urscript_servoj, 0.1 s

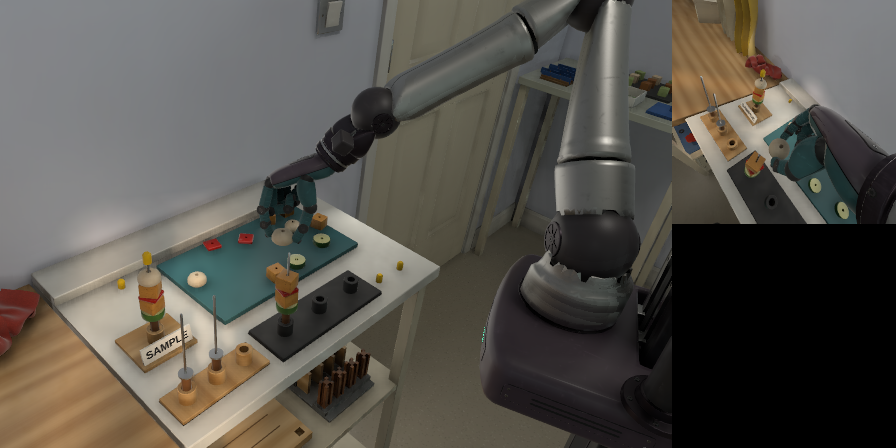R joints 65 38 76 120 -47 18 31, 496 66 195, -6 29 -95, 98 19 0, 18, tips 15 24 125, 15 68 125, 6 45 64, -10 41 58, -22 41 52. Torso joints 680. Camera 158 738 710, 29 -78 -55, -91 -40 9
servoj([1.1413, 0.6709, 1.3216, 2.0876, -0.8273, 0.3164, 0.5359])
rq_move(207)
set_thumb([0.015, 0.024, 0.125])
set_index([0.015, 0.068, 0.125])
set_middle([0.006, 0.045, 0.064])
set_ring([-0.010, 0.041, 0.058])
set_little([-0.022, 0.041, 0.052])
set_torso([0.680])

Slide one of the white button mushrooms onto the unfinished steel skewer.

servoj([1.1605, 0.6159, 1.3528, 2.1185, -0.8027, 0.3035, 0.5735])
rq_move(248)
set_thumb([0.015, 0.030, 0.123])
set_index([0.016, 0.061, 0.124])
set_little([-0.021, 0.041, 0.052])
